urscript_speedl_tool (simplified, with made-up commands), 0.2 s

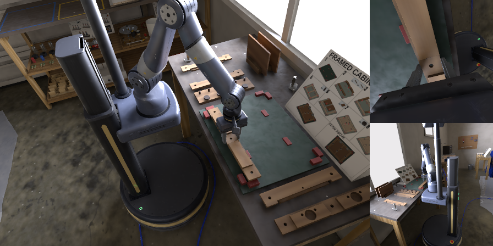R 108 803 628, 0 100 -3, -95 -1 -31, 49. Base. Camera 846, -8 74 67, 99 10 0

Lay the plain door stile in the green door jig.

speedl(in_tool([-0.001, -0.005, 0.001, 0.00, 0.00, 0.00]), a=5)
rq_move(163)
set_base([0.000, 0.000, 0.00])
